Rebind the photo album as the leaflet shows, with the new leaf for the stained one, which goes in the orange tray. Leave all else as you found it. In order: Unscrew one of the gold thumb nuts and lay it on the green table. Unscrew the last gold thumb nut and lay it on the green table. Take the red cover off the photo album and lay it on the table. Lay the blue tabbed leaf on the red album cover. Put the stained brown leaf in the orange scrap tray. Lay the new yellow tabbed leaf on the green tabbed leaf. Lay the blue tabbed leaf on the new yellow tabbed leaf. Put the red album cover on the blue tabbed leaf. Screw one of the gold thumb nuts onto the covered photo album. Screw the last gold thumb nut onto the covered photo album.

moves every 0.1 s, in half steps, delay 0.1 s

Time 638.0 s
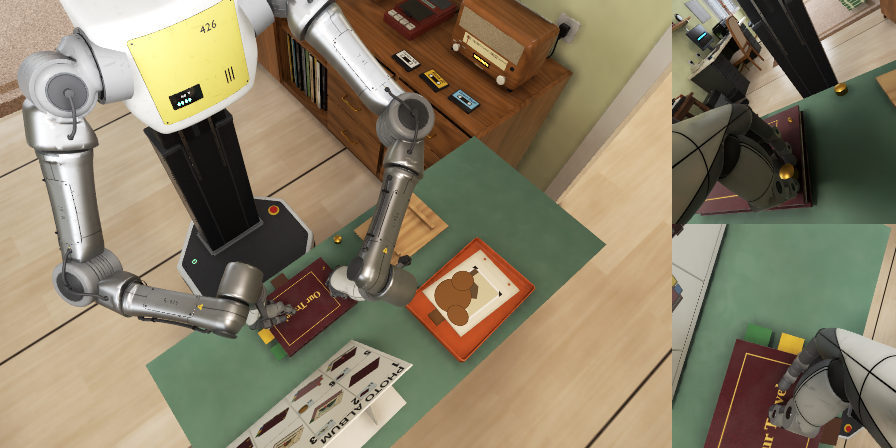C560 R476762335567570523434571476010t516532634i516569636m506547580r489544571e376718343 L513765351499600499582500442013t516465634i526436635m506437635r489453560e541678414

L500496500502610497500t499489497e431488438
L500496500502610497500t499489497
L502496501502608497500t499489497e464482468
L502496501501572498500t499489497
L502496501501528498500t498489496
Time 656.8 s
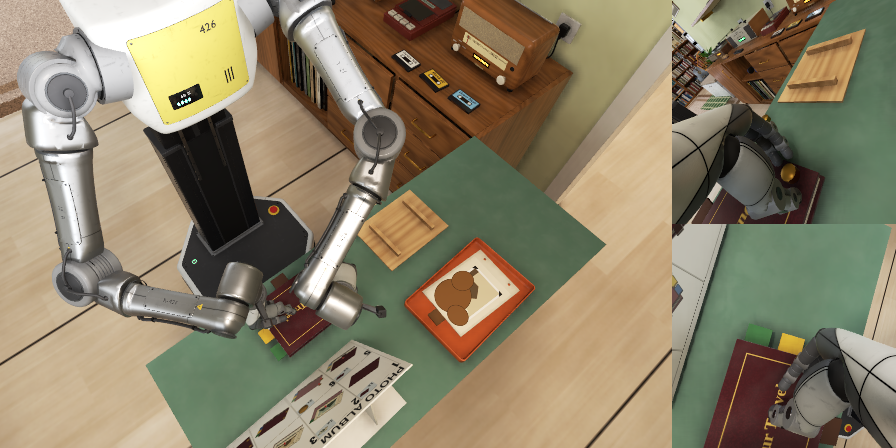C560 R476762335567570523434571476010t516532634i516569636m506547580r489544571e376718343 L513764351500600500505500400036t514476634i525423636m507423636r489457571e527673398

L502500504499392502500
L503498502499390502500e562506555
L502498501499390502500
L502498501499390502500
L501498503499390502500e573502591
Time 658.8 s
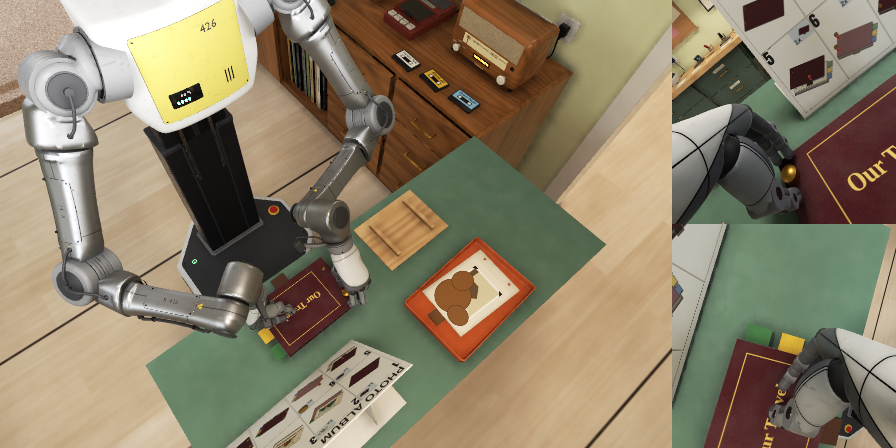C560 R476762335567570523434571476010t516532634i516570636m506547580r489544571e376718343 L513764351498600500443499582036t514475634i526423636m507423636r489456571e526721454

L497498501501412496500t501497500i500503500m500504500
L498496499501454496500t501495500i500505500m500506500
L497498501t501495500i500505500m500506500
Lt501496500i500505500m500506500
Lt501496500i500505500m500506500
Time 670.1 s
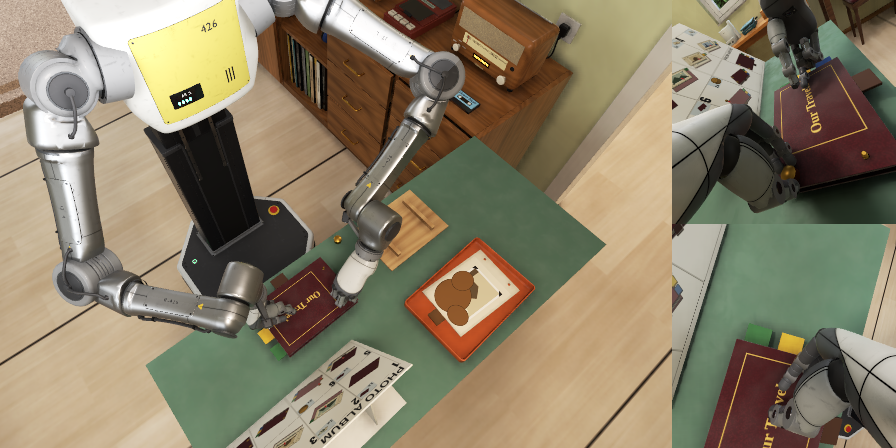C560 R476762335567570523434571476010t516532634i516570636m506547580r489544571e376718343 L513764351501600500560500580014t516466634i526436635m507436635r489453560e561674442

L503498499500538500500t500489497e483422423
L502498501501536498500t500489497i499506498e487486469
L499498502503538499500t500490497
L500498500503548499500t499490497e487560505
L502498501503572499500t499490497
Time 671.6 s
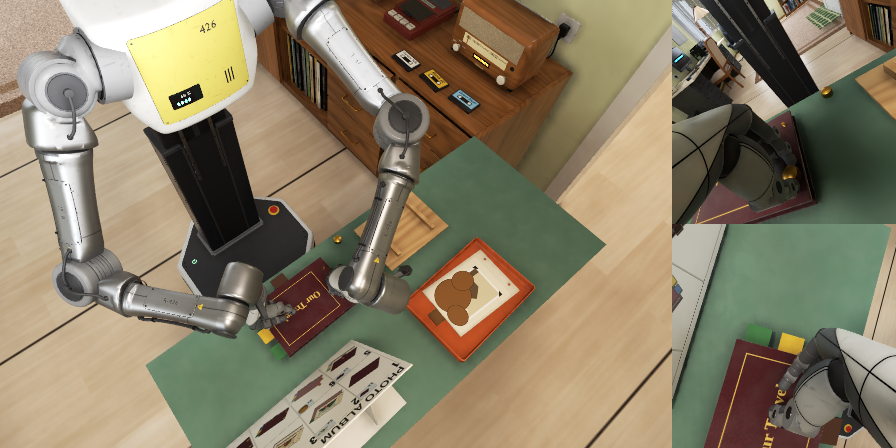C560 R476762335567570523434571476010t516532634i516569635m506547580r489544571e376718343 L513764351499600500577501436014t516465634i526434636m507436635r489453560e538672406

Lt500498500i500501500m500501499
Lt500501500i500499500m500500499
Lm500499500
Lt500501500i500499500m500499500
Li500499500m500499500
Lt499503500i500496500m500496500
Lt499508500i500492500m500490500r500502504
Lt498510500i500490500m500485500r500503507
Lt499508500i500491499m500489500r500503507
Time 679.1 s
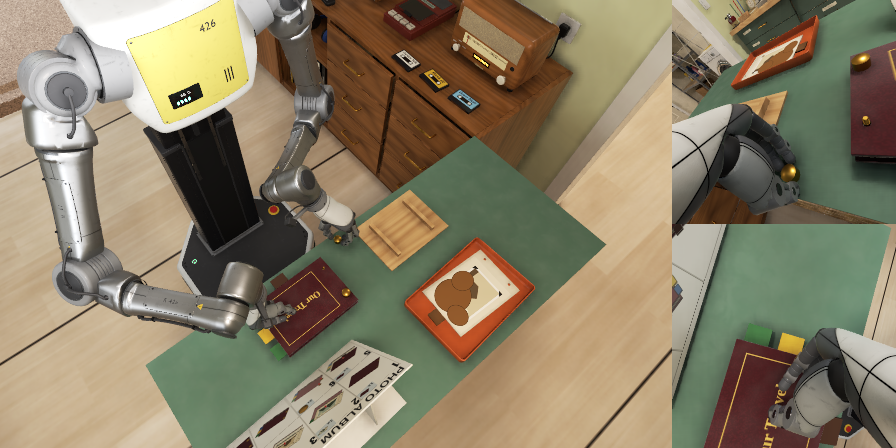C560 R476762335567570523434571476010t516532634i516569635m506547580r489544571e376718343 L508772393500600500403500524020t515468634i526432635m507432635r489456572e491737485

Lt500497500i500505500m500504500
Lt500501500i499500500m500504500
Lt500498500i499501500m500500499
Lt501492498i499503499m500502499r500500498
Ri497523502 Lt501489497i500505498r500500497
Lt501492498r500500497
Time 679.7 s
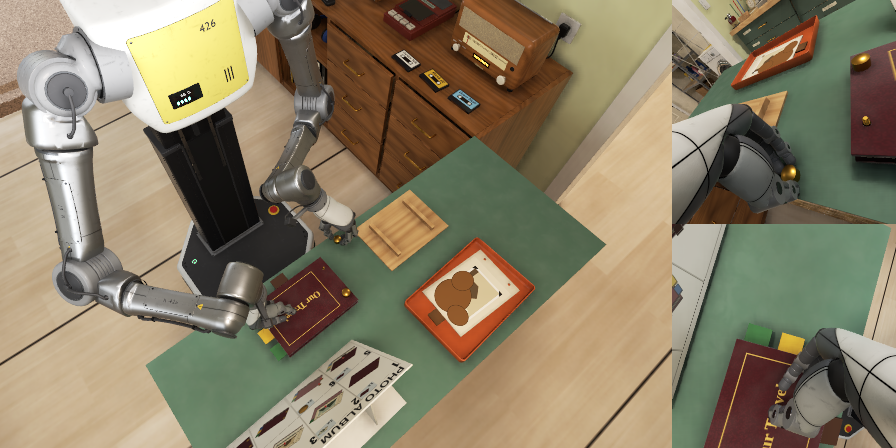C560 R476762335567570523434571476010t516532634i516569635m506547580r489544571e376718343 L508772393500600500403500524016t516467634i525434636m507435635r489456571e491737485

Lt500492497i499505498m500504498r500500497
Lt500492498r500500497
L500494500t500491498i499506499r500500497
L500484500t500490498r500500497
L499468497t500490498r500499497e508500488
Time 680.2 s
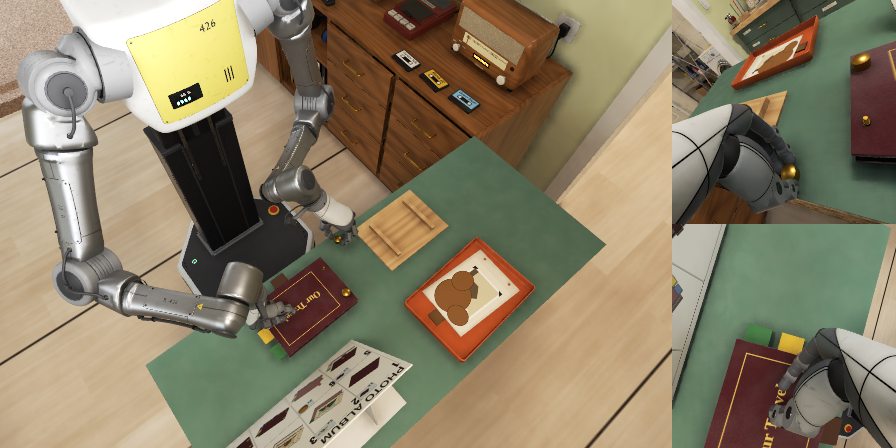C560 R476762335567570523434571476010t516532634i516570636m506547580r489544571e376718343 L508772393500600500403500524015t516466634i526435635m507436634r489456566e491737485

L497456491t500489497m500504499r500499497e508502478
L489452473500500500500t501489497i498507498r500499497e501504457
L482456451t501489496m500505498e494502435
L478470436t501488496r500499498e490500423
L474484429t501488496e487498420
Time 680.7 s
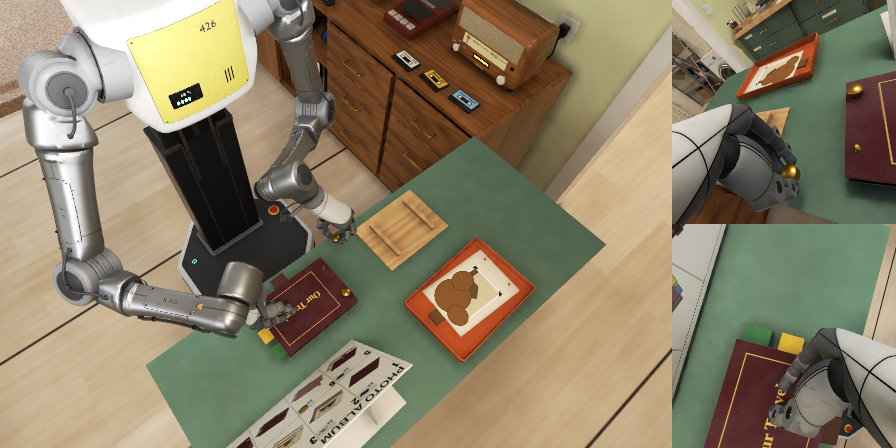C560 R476762335567570523434571476010t516532634i516570636m506547580r489544571e376718343 L506761387500600500403500524014t516466634i526435636m507436635r489455561e491737476

L474494431t501487496i499508497r500499499e487496428
L479500439t500487496e488494440
L485502458t500487496e491494460
L491502474t500487497
L496500488t500487497
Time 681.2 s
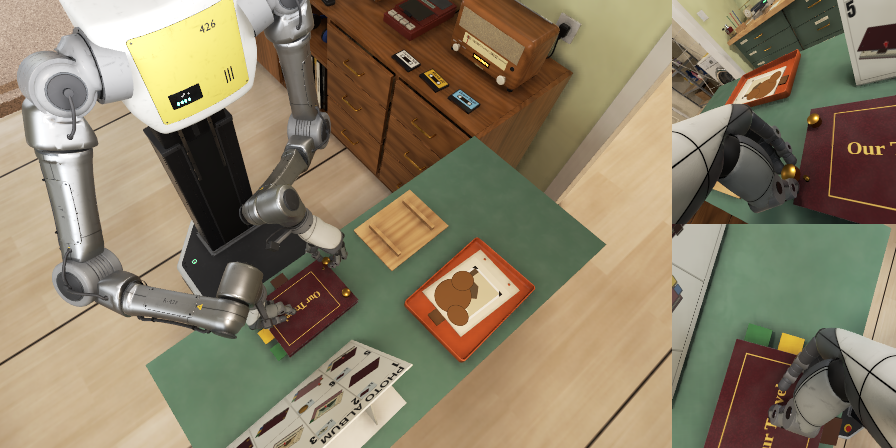C560 R476762335567570523434571476010t516532634i516569636m506547580r489544571e376718343 L500760370500600501403500524014t516466634i526435635m507436635r489454560e488736458

L499500497t500487496
Ri496523501 Lt500487496
Lt500487496
Lt500487496
L499502502t500487496
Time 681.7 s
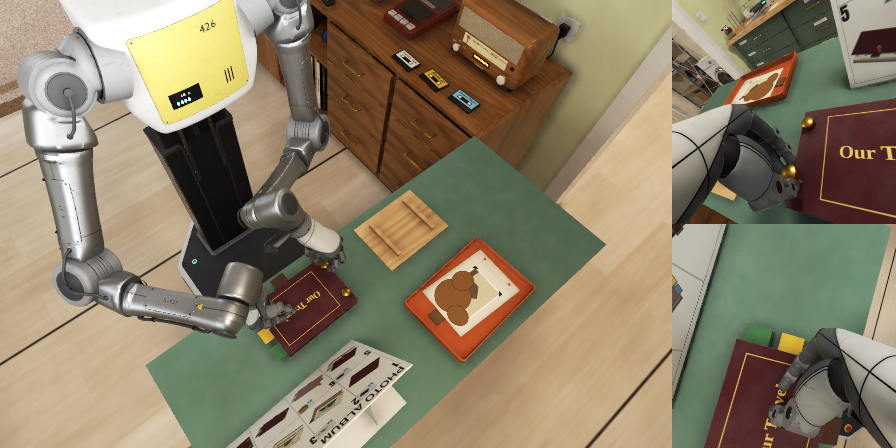C560 R476762335567570523434571476010t516532634i516569635m506547580r489544571e376718343 L499760368500600500403500524014t516466634i526435635m507436635r489454560e487736457

L498508503t500487496
L498510503t500487496
L498508503t500487496
L499508502t500487496
L501508498t500487496
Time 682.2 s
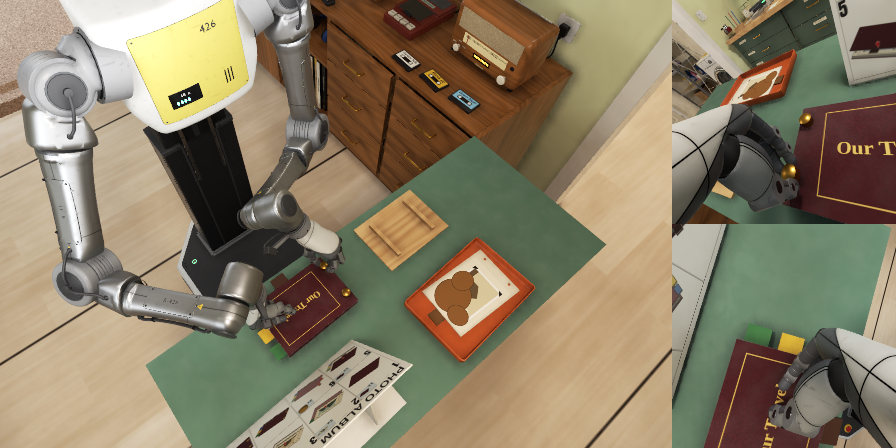C560 R476762335567570523434571476010t516532634i516569635m506547580r489544571e376718343 L499762369500600500403500524014t516466634i526435635m507436635r489454560e487736458

L503504499t500487496
Ri497514501 L502504504t501487496m500507498
Lt501489497
Ri498513502 L499504504t500490498
L499506504t500490497
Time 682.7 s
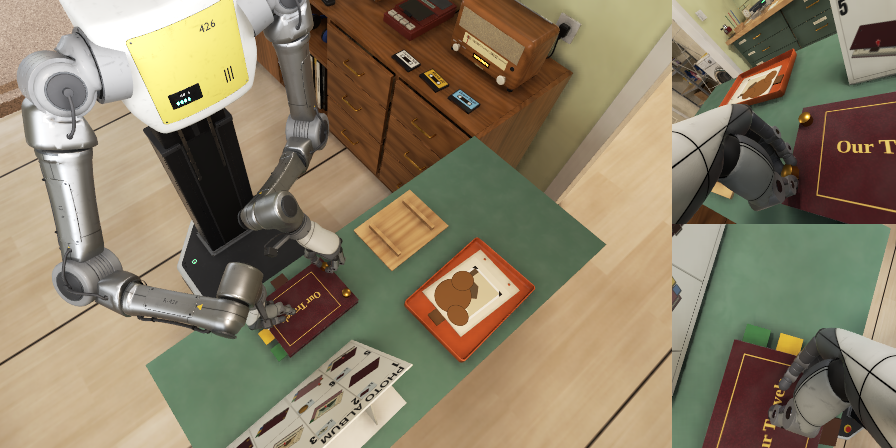C560 R475763335567571523434571476010t516532634i516570635m506547580r489544571e376718343 L499762369500600500403500524009t517462633i526437635m507436635r489454560e487736458

L498506503t500490497
L497502501t501489496
L496502499t501488496
L497504498t501488496
L498504496t501488496
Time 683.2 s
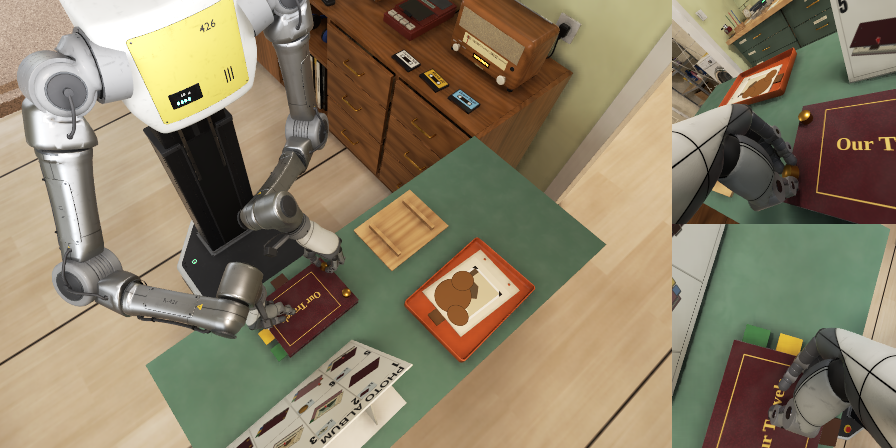C560 R475763335567571523433571476010t516532634i516570635m506547580r489544571e376718343 L499763369501600500403500523012t516463633i526436635m507435635r489454560e487736459

L501504496499500502500t501488496
Lt501488496
L500506500t501488496
L499508502t501488496
Lt501488496
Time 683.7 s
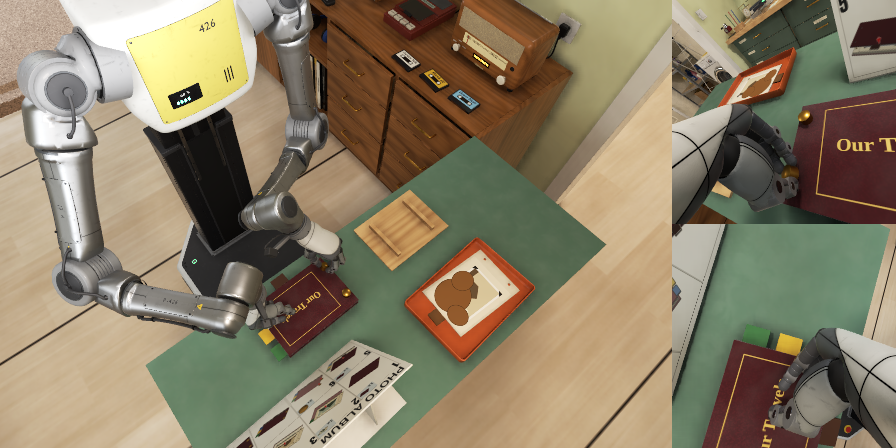C560 R475763335567571523434571476010t516532634i516570635m506547580r489544571e376718343 L499763369500600500403500523012t516464633i526436635m507436635r489454560e487736459

Ri498514502 Lt501488496
Lt501488496
Lt501488497
L498506499500508500500
L498506499500546500500e552498533
L498506499499588502500
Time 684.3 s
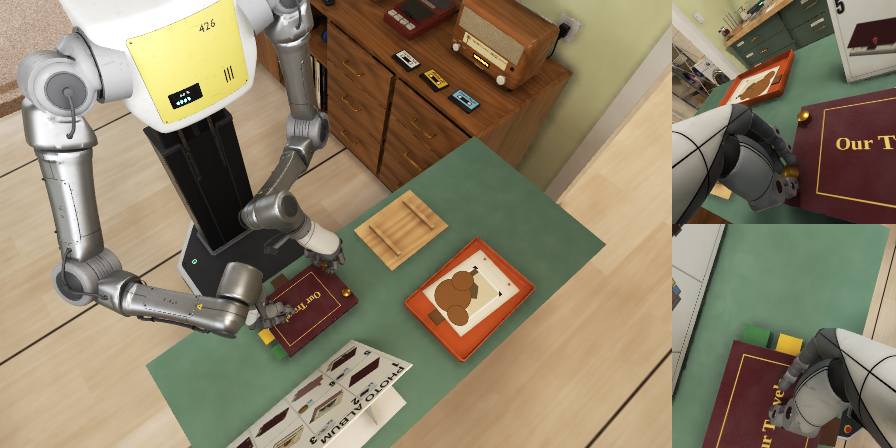C560 R475763335567571523434571476010t516532634i518569636m507547580r489544571e376718343 L499763369501600500405501530013t516465634i526436635m507435635r489454560e487736459

Ri496514502 L500506500501606503500t501488497e628474568
L499506502501610503500t501486496i498507498m500508498
Ri495514501 L497506501501610503500t501488496e644438545
L496506502501610503500t501488496i498507498
Rm499500500 L498504503499610504500t501488497
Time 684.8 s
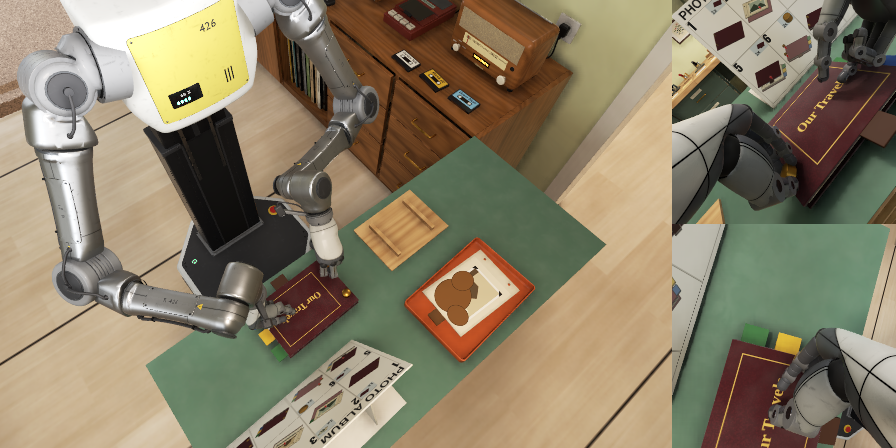C560 R475763335567571523433571476010t516532634i517569636m507547580r489544571e376718343 L499764368502600501473500596010t516463633i526437635m506436635r489454560e520727473

L498506503499612504500t501489497
Ri494515501 L497508505502612504500t501487497
L499508504502608504500t501487496
Ri493515501 L501506506502604504500t501486496
L504508505503600502500t501486496
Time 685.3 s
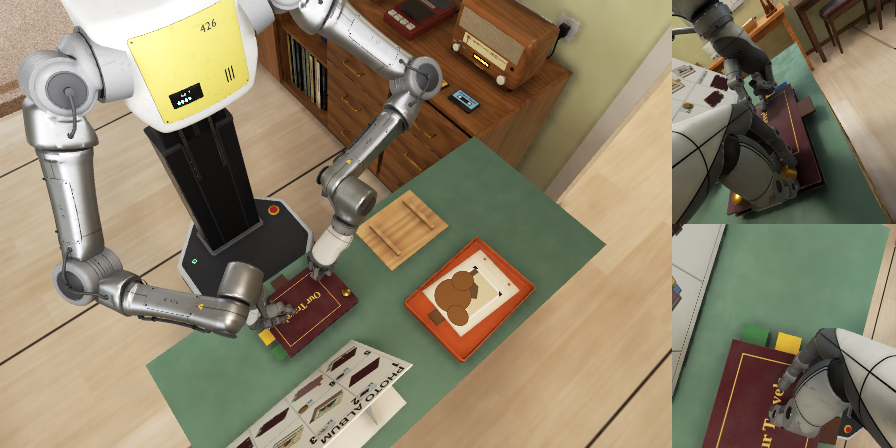C560 R476763335567571523433571476010t516532634i517569635m508548580r489544571e376718343 L498764368502600499563499578012t516465634i525437635m506436635r489454560e555695462

L505510503503598502500t501488496e509408380
L503510502503598502500t501488496m500509497e480462399
Ri492515501 L502510504504602501500t501488496
L501510503504608501500t501489497
Ri492516501 L499508502504612501500t500490497
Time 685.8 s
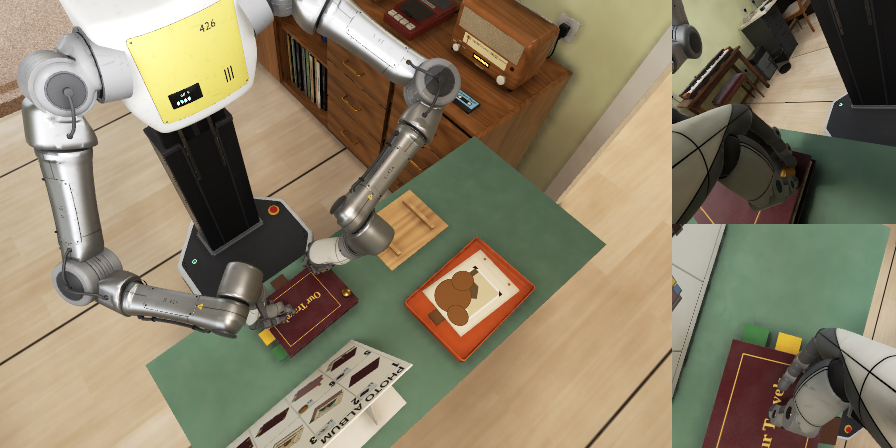C560 R476763335567571523434571476010t516532634i517569635m508548580r489544571e376718343 L499763369500600498599500485010t517461633i525438635m506433636r489454560e557674435

L499508502504610498500t500490497e436498403
Ri492516501 L501508503502610497500t500491497e436494410
L502506501502612497500t500491498e436492420
L500506500502612497500t500491498
L500506500501610498500t500490498e444488440
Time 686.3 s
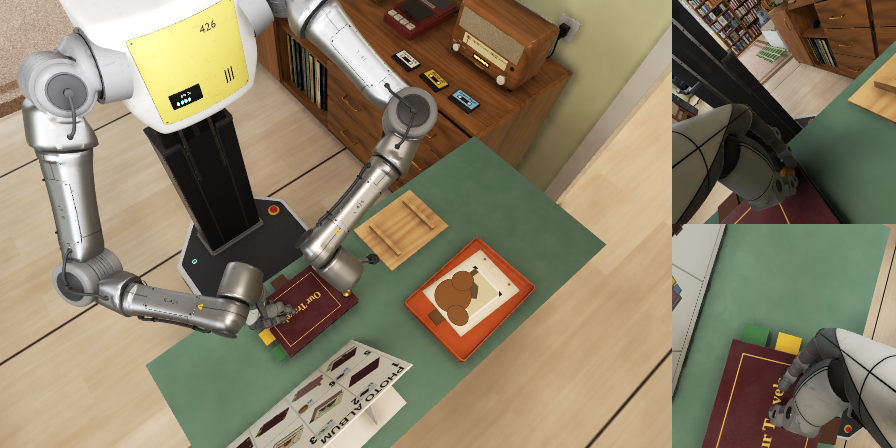C560 R476763335567571523434571476010t516532634i517569635m508548580r489544571e376718343 L499763369499600499537499407009t517461633i525439635m506433636r489454560e543672412

L499508502501582498500t500491497i500503499m500509497
L499508502502538497500t500491497
Ri492517501m499500500 Lt500495499i500501500m501507499r500500501
Lt500497499m501506499r500501503
L502500501500500500500
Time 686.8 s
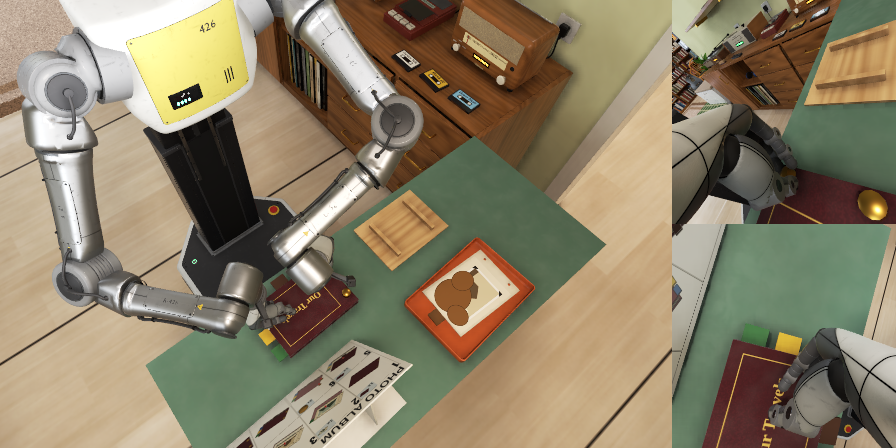C560 R476763335567570523434571476010t516532634i516568635m508548581r489544571e376718343 L499763369500600500490500400010t516463633i526440635m506433636r489454561e536670404

Ri491518501 Lt500496499i499500500r500501503
L500502500
Lr500500502
Lr500500501
L502500501
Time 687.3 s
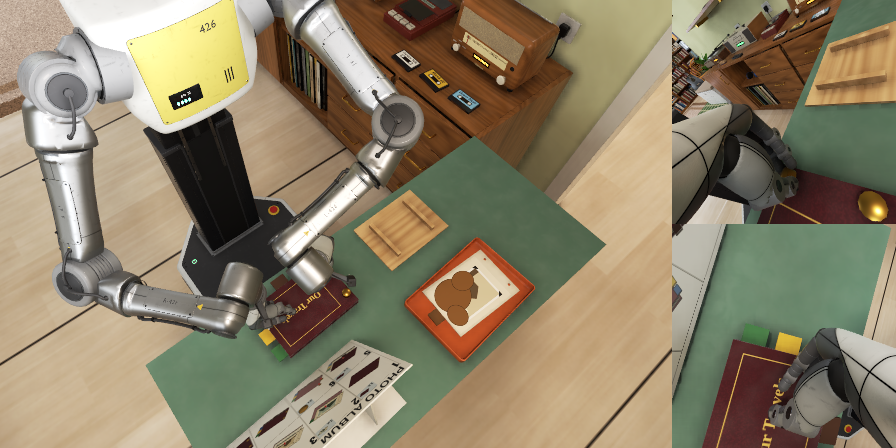C560 R476763335567570523434571476010t516532634i516568635m508548581r489544571e376718343 L499763369500600500491500400011t516463633i525439635m507433636r489455565e536670404

hold
Ri491519501 L500500500
hold
Lt501497499m500504498
Lt500499500m500501500
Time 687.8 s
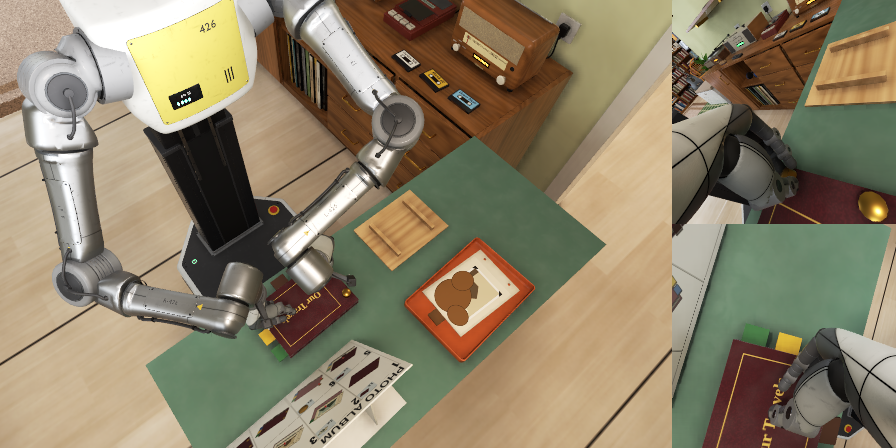C560 R476763335567570523434571476010t516532634i516569635m508548580r489544571e376718343 L499763369500600500491500400011t516463634i525439635m507433636r489455565e536670404

Lt500501500i500499500m500499500
hold
Ri491520501 Lt500501500i500499500m500499500
Rm500499500 Lt500502500i500498500m500499500
Lt499504500i500496500m500497500
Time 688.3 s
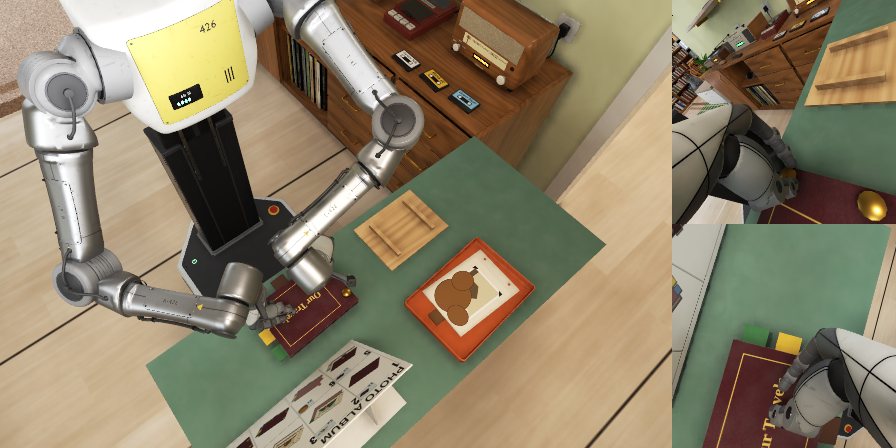C560 R476762335567570523434571476010t516532634i516569635m507548581r489544571e376718343 L499763368500600500490500400014t516464634i525438635m507431636r489455565e536669404

Lt499508500i500488500m500493499r500501502
Lt498510500i500486500m500490498r500501504
Lt499507500i500491500m500494499r500501505
Ri492520501 Li501497500m500498500
Lm500501500r500500502
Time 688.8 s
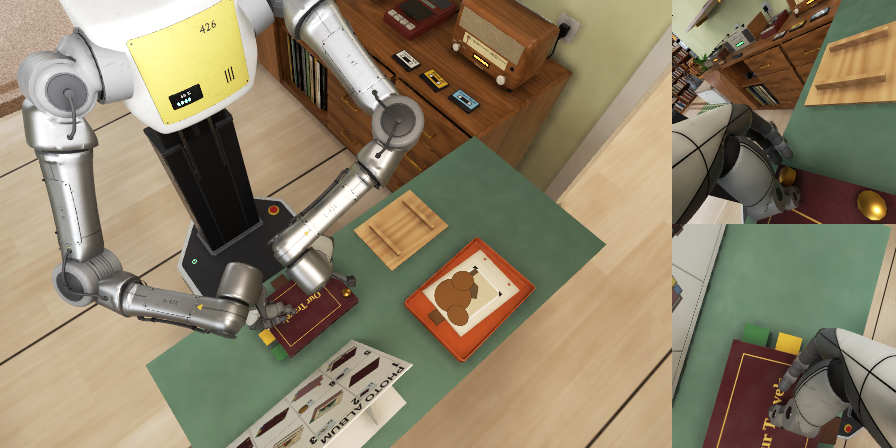C560 R476762335567570523434571476010t516532634i516569635m507547581r489544571e376718343 L499763368500600500490500400036t514475634i525424635m507422635r489456569e536670404

L501500503500486500500m500501500r500500501
L498506503500446500500m500501500r500500501
Ri492521501 L498508503500408500500
L501506503500392500500e544516552
L503502502499390502500
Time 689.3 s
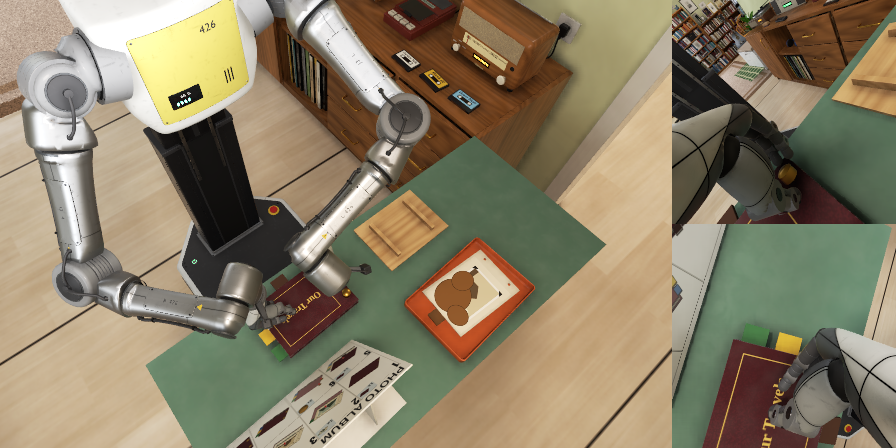C560 R476762335567570523434571476010t516532634i516569635m507547581r489544571e376718343 L498764369500600500528500404036t514475634i526424635m507423635r489456571e539673408

L502498501499390502500
L501498503499390502500e559508584
L501500503499390502500
L502500501497392501500
L503500502497394501500
